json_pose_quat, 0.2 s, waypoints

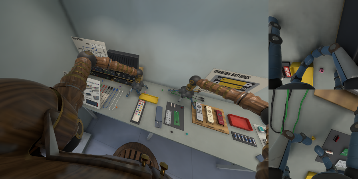R 740 -257 39, 0 1 -100, -90 44 0, 17, tips 0 -19 163, 144 0 159, 0 18 163, -146 0 158. L 696 202 12, 0 0 -100, 69 72 0, 1, tips 0 9 163, 130 0 170, 0 -11 163, -129 0 169. Base. Head 20 52. Camera 110 25 838, 58 21 -79, 34 -94 0
{"right": {"position": [0.740, -0.257, 0.039], "rotation": [0.002, -0.527, 0.850, 0.004], "gripper": 0.017, "thumb": [0.000, -0.019, 0.163], "index": [0.144, 0.000, 0.159], "middle": [0.000, 0.018, 0.163], "ring": [-0.146, 0.000, 0.158]}, "left": {"position": [0.696, 0.202, 0.012], "rotation": [0.001, -0.375, -0.927, -0.002], "gripper": 0.001, "thumb": [0.000, 0.009, 0.163], "index": [0.130, 0.000, 0.170], "middle": [0.000, -0.011, 0.163], "ring": [-0.129, 0.000, 0.169]}, "base": [0.000, 0.000, 0.000], "head": [0.349, 0.900]}

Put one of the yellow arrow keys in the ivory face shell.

{"right": {"index": [0.146, 0.000, 0.158]}, "left": {"position": [0.696, 0.201, 0.012], "gripper": 0.000, "thumb": [0.000, 0.007, 0.161], "index": [0.132, 0.000, 0.169], "middle": [0.000, -0.006, 0.160], "ring": [-0.123, 0.000, 0.173]}, "head": [0.347, 0.900]}
